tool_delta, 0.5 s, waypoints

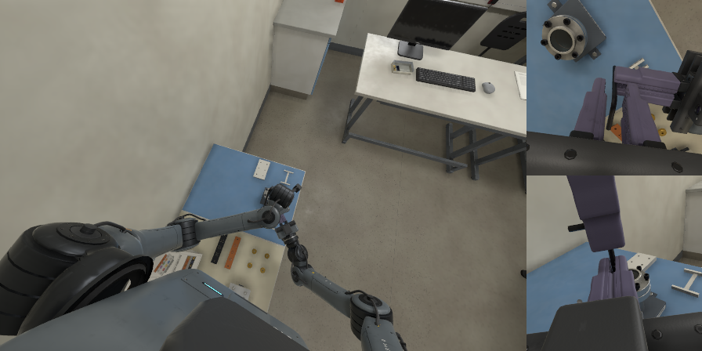R 65 832 118, -40 0 91, 91 0 40, 5. L 61 788 129, 0 100 0, 41 0 -91, 21. Base. Camera 1013, 0 94 33, 100 0 0

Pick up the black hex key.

R500500500500500500519 L500500500500500500479 B500500500
